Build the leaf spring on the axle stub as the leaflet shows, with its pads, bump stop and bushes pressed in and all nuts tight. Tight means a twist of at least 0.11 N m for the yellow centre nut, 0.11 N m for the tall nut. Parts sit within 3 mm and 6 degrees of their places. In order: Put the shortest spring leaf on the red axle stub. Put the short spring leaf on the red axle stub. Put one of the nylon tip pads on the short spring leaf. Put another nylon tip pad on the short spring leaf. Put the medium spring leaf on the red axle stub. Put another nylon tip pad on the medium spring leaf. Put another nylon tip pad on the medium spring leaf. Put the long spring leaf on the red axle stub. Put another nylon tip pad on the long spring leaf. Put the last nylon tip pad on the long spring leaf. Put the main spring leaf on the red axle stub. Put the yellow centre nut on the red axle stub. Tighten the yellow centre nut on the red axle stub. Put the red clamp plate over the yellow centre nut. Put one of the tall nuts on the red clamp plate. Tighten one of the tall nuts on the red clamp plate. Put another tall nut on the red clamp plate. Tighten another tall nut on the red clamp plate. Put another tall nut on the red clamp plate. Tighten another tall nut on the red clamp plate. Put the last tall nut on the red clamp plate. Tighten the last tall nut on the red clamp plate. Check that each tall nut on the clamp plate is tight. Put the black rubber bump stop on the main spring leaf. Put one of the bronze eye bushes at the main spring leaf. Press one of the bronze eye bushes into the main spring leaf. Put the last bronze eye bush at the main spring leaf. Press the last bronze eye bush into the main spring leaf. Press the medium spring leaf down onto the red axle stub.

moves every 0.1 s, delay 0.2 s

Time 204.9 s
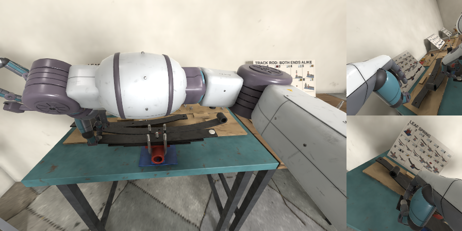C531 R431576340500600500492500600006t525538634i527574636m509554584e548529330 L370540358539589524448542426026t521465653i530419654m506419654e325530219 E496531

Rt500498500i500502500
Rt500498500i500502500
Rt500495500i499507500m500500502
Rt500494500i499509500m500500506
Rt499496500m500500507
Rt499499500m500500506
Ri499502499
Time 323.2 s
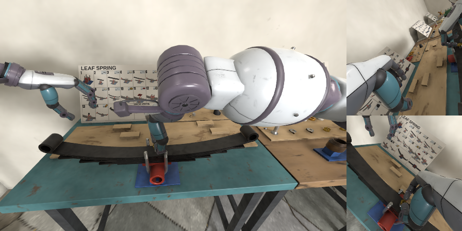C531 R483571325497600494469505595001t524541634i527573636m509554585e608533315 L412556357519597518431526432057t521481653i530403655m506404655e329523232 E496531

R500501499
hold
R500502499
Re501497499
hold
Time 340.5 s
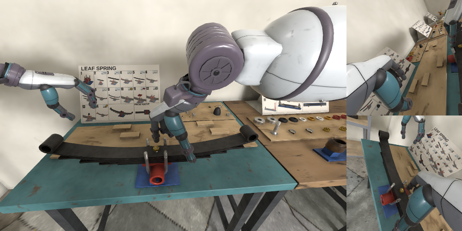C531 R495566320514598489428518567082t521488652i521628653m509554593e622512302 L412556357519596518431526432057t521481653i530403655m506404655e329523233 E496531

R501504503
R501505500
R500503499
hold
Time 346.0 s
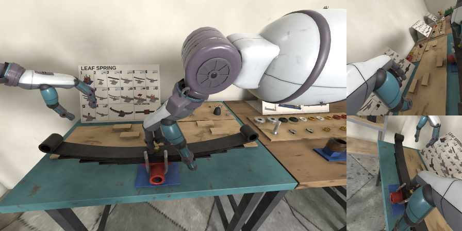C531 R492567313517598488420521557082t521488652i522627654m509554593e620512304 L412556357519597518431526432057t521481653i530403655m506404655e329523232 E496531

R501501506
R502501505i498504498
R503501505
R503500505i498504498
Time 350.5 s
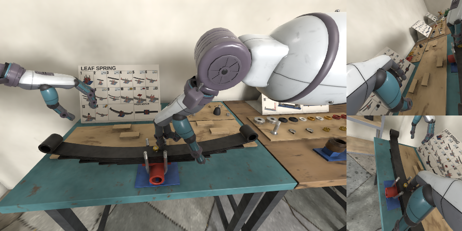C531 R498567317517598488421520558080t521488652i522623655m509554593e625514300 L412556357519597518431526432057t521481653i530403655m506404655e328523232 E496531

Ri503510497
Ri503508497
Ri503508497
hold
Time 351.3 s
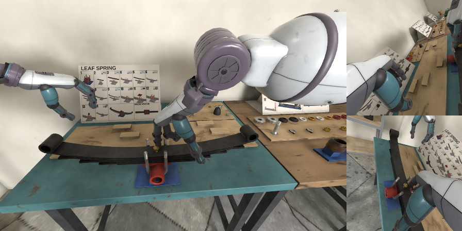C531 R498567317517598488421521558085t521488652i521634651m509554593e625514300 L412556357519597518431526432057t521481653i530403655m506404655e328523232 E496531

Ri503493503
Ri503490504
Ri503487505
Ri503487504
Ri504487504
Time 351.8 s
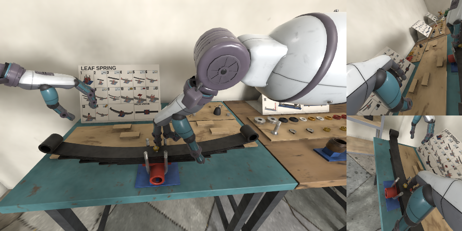C531 R498567318517598488421520558083t521488652i521630652m509554593e625514300 L412556357519597518431526432057t521481653i530403655m506404655e329523232 E496531

Ri503490503
Ri503494502
hold
Ri501501500
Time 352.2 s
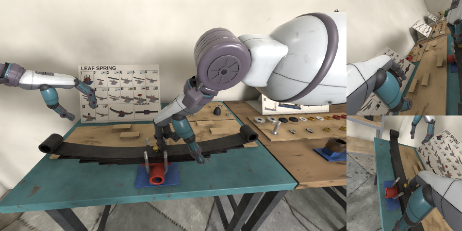C531 R498567317516598488421520558076t521488652i524615657m509554593e625514300 L412556357519597518431526432057t521481653i530403655m506404655e328523232 E496531

Ri500503499
Ri500505499
Ri499506498
Ri499507498
hold
Ri500507499
hold
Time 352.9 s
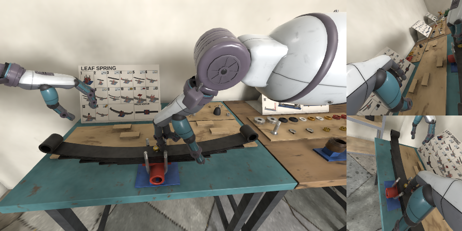C531 R498567317517598488421520557075t521488652i523614656m509554593e625514300 L412556357519597518431526432057t521481653i530403655m506404655e329523232 E496531

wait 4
R499498501
R500494502i501505499
R501489502
R501485502
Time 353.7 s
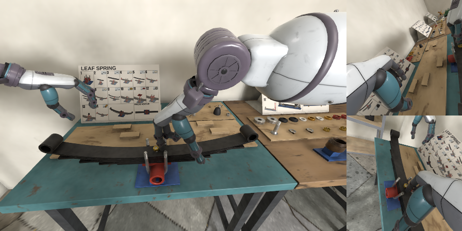C531 R498567317517598488421521558077t521488652i522617656m509554593e625514300 L412556357519597518431526432057t521481653i530403655m506404655e328523232 E496531

R501484501i500504499
R501486501i499506499
R500492500
Ri499503499
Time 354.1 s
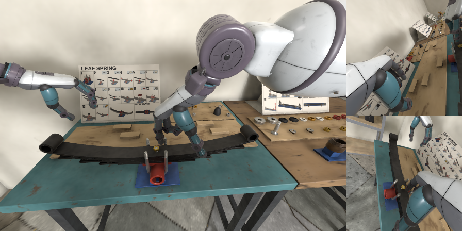C531 R499562318516598488421520557079t521488652i523622655m509554593e625512299 L412556357519596518431526432057t521481653i530403655m506404655e329523232 E496531

R500500500
hold
hold
R499500501500498500500t500503501i500496501
R497501502500496501500t500507501i500491501
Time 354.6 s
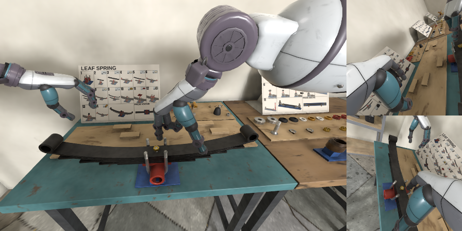C531 R499560318517598488421520557082t521488652i522627653m509554593e625512299 L412556357519597518431526432057t521481653i530403655m506404655e329523232 E496531

R496502502500494502500t500510501i500488501
R496502503500492503500t500511500i500489500
R495501504501489504500t500510499i500490500
R494501504501487504500t500510499i500490500e501507501
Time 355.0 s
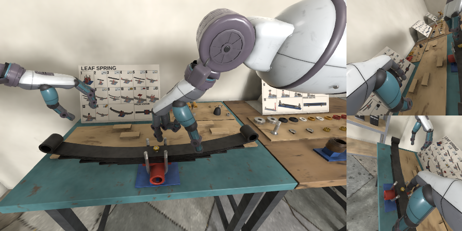C531 R498560319516598489417519552068t522497654i522616655m509554593e625513300 L412556357519597518431526432057t521481653i530403655m506404655e329523232 E496531

R492502504501485505500t500510500i500489495
R491502505501484506500t500509497i501489489
R491502505500484506500t501510491i502490485
R492502505500483505500t502511484i502491486
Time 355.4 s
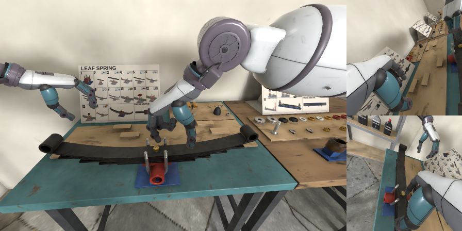C531 R494560321511599494407512534048t522509653i522602652m509554593e625517301 L412556357519597518431526432057t521481653i530403655m506404655e329523233 E496531

R491502505501483506500t502509483i502491491
R490502505501483506500t501507489i502491496
R491503505501484506500t500508495i501494499e494513506
R491504505501484505500t500509499i501495500 Le500501500
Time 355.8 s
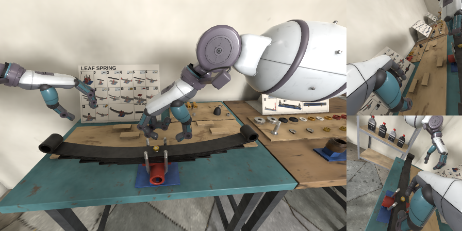C531 R490561323504600497401504510028t524523636i525589635m509554593e624524303 L412556357519597518431526432057t521481653i530403655m506404655e329523232 E496531

R492503505501485505500t500508499i500496500
R492504504500487504500t500506500e492513508
R493501504500489504500t501499499i501495499m500500499
R494502502500490503500t500497500i500500501m499500500
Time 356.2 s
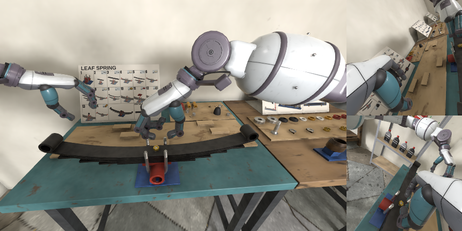C531 R486562325497600498401497487015t524533633i526582635m509554593e621530306 L412556357519597518431526432057t521481653i530403655m506404655e329522232 E496531

R494503502500491502500t500499500i500501500
R493505501500493501500t500501500i500499500
R494504501500495500500t501507498i501494497m501500497
R496503500500496500500t500502500i500501500m501500500
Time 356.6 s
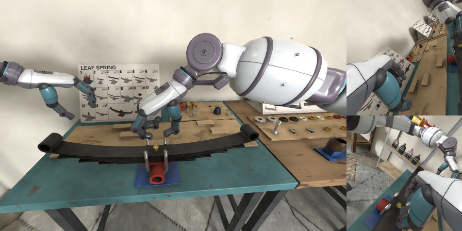C531 R483563326493600498404493473015t524532633i526581635m508554593e618534309 L412555357519597518431526432057t521481653i530403655m506404655e329522232 E496531

R498502499
Rm500500502
hold
hold
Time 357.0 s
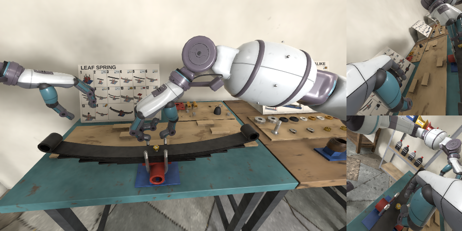C531 R482564326493600497405493469012t524535633i526581635m509554592e615535311 L412555356519597518431526432057t521481653i530403655m506404655e329522232 E496531

R500505500
R500510500
R500514500e501503499
R501514500
R501511500
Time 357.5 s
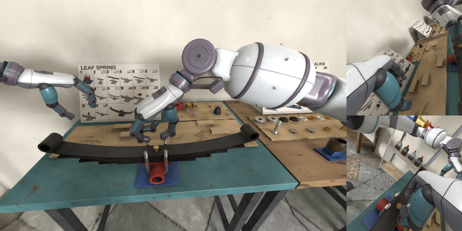C531 R482566326493600497405493469013t524534633i526582635m509554593e615536311 L412555356519596518431526432057t521481653i530403655m506404655e329522232 E496531

R501507500
hold
R500501500
hold
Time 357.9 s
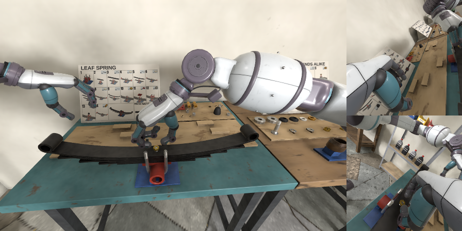C531 R482571326493600497405493469013t524534633i526582635m509554593e616538310 L412556357519597518431526432057t521481653i530403655m506404655e329522232 E496531

hold
R500502500
R500503500
R499505499
R499505499
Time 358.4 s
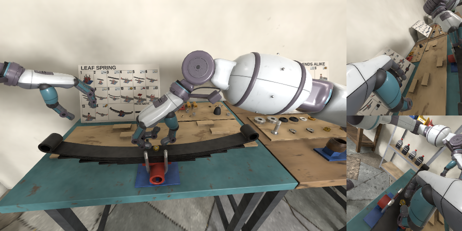C531 R482572326493600497405493469013t524534633i526582635m509554593e616538310 L412555357519597518431526432057t521481653i530403655m506404655e329522232 E496531

hold
hold
hold
Rt500503500i500497500
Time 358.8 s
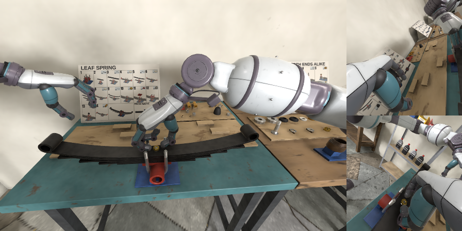C531 R482573325493600498405493469013t524534633i526582635m509554593e616539310 L412555357519597518431526432057t521481653i530403655m506404655e329522232 E496531

Rt500505500i500495500
hold
Ri501495500
Ri501495500
Rt500501500
Rt500502500i500495500
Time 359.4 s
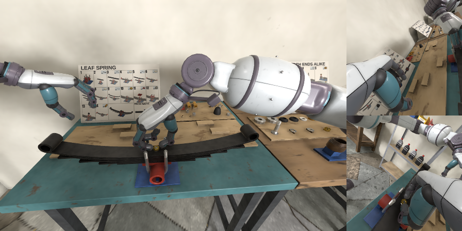C531 R482573325493600498405493469006t524539633i526577635m509554593e616539310 L412555357519597518431526432057t521481653i530403655m506404655e329522232 E496531

Rt500504500i500501500
Rt500504500
Rt500500499i500499500
Rt500502498i501494498m500500498
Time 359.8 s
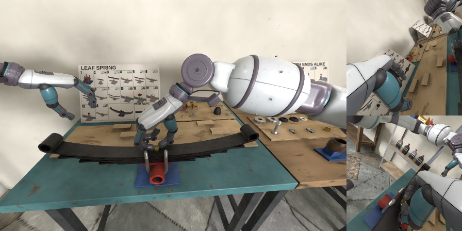C531 R482573325493600498405493469002t524541633i527573636m509554593e616539310 L412555357519596518431526432057t521481653i530403655m506404655e329522232 E496531

Rm500500497
Ri501495498m500500497
Rt500503499m500500498
Rt500504499m500500498
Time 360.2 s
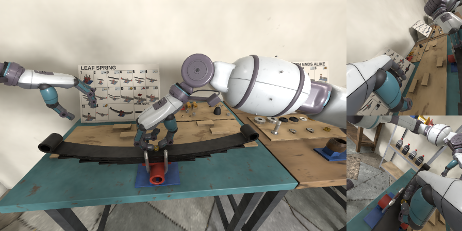C531 R482573325493600498405493469002t524542633i527573636m509554591e616539310 L412556357519596518431526432057t521481653i530403655m506404655e329522232 E496531

Ri500494498m500500498
hold
Rt500505498i501493497m500500498
hold
Rt501506497i502492496m500500498
hold
R500501500500504500500t501508497m500500498
R500501500500511500500i501491495
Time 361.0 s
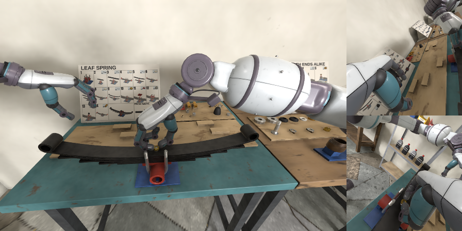C531 R482573325493600498405493469001t524542633i527573636m509554586e616539310 L412555357519596518431526432057t521481653i530403655m506404655e329522232 E496531

R501501500500517500500
R501501500500519500500t501509496i501490495m500500499e513488490
R501501500500519500500t501510496m500500498
R501501500500519501500i502489494
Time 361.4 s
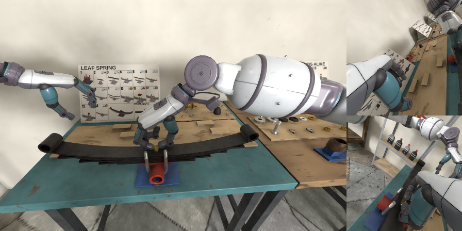C531 R482573326493600499401493486001t524542633i527573636m509554585e619538309 L412556357519596518431526432057t521481653i530403655m506404655e329523232 E496531

R501501499501519501500t502511495
R501501499501519500500i502488494e507488494
R501501499500515500500t502512494i502488493m500501499
Ri502487493
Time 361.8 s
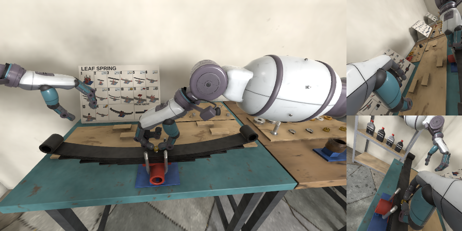C531 R482574326493600501401493514001t524542633i527573636m509554583e623534305 L412556357519596518431526432057t521481653i530403655m506404655e329523232 E496531

Rt503513494i503487493
hold
R500500499500500500500t503514493i503485492m500500499
hold
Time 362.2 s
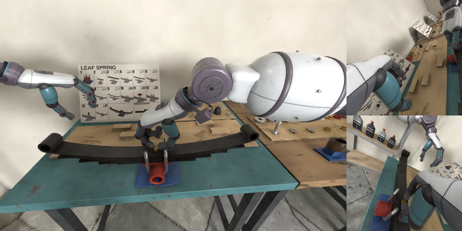C531 R483573326493600501403493523002t524542633i527573636m509555582e624530304 L412555357519596518431526432057t521481653i530403655m506404655e329522232 E496531

hold
R500501499500501500500t501508497i501492496
Rt501500500i501500500m500500501
R500501500500493500500
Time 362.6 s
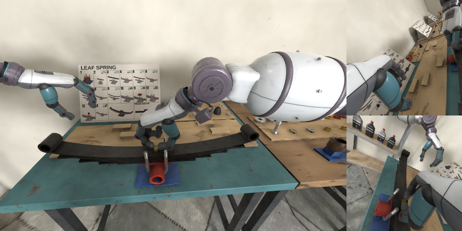C531 R483573326493600501403493524002t524542633i527573636m509555581e624530304 L412555357519597518431526432057t521481653i530403655m506404655e329522232 E496531

R499501500500484500500t501499500i501501500
R499501500500480500500t500498500i500501500e492507506
R499500500500480500500t500498500i500502500
R499500500500480500500t500497500i500503500
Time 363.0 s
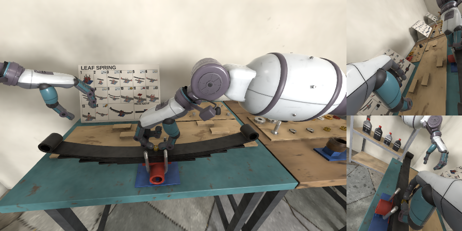C531 R482573325493600500401493510003t525541633i528574636m509555582e624532304 L412555357519597518431526432057t521481653i530403655m506404655e329522232 E496531

R499501500500480500500t500498500
R499500501500480499500t500499500
R500500501499481499500t500501500i499501499m500499505e485507510
R499499500499488500500m500500507
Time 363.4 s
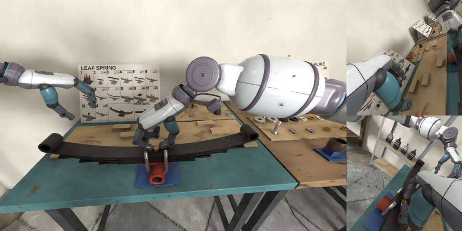C531 R482573325493600499402493481007t525539633i528577636m509555582e620536308 L412556357519597518431526432057t521481653i530403655m506404655e329522232 E496531

R499500500500495500500m500500507
Rm500500506
hold
R500500500t500501500i500499500
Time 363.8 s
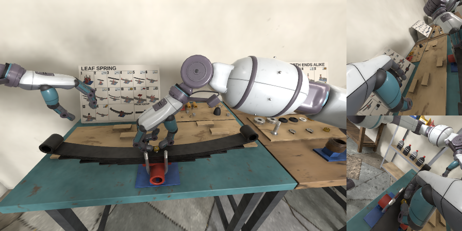C531 R482574326493600498406493467006t525539633i527578635m509555589e616539310 L412556357519597518431526432057t521481653i530403655m506404655e329523232 E496531

Rt499504500i500495500m500500501
hold
Rt499499500i500495500
Rt500502499i500497499
Ri501497498m500500498
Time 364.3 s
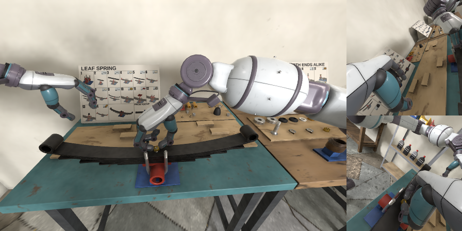C531 R482574326493600498406493467003t524541633i526575636m509555592e616539311 L412556357519597518431526432057t521481653i530403655m506404655e329523232 E496531

R501501500500502500500t501505499i501497498m500500497
R501500500500508500500
R501500500500515500500m500500498
R501501500500520500500e514488490
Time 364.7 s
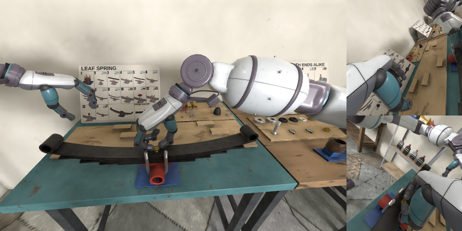C531 R482574326493600498406493468003t524541633i527574635m509555591e616539310 L412556357519596518431526432057t521481653i530403655m506404655e329523232 E496531

R501501499500521500500
R500501499500520500500
R500501499500520500500t502505498i501495498m500500498
R500501499500520501500
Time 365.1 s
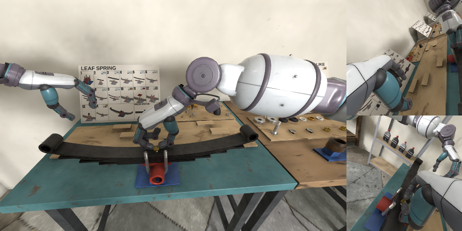C531 R482573326494600499400494493002t523542633i527574635m509555589e621534307 L412556357519596518431526432057t521481653i530403655m506404655e329523232 E496531

R500501499501519501500t502506497i500495498e507488493
R500501499501512500500t502507497i500495498m500500499
R499501499500505500500i500494498m500500499
Rt502508496i501493497m500500498
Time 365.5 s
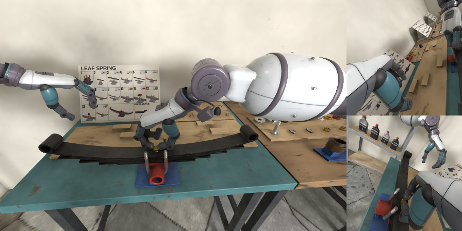C531 R482574326493600501403493521002t523542633i527573635m509555587e624531304 L412556357519597518431526432057t521481653i530403655m506404655e328523232 E496531

R499501499
Rt502507497i501495497
Rt500502499i500498499m500500501
Rt500499500i500501500
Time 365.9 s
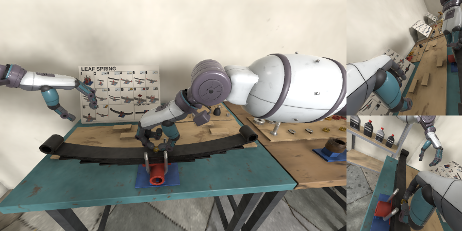C531 R483574326493600501404493526002t523542633i527573635m509555585e624530304 L412557357519597518431526432057t521481653i530403655m506404655e329523232 E496531

hold
Rt500499500i500502500
Rt500498500
Rt500498500i499502500
Rt500498500
R500500500500499500500t501500500i500502500m500500503
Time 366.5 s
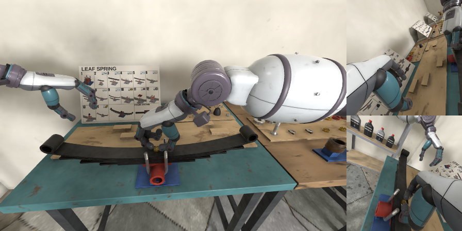C531 R482574326493600501404493525004t523540633i527575635m509555586e624530304 L412557357519597518431526432057t521481653i530403655m506404655e329523233 E496531

R500500500500492500500m500500504
R499500500500484500500i500501500m500500505
R499500501500480500500
R499500501500480500500m500500502
R499500501500480500500
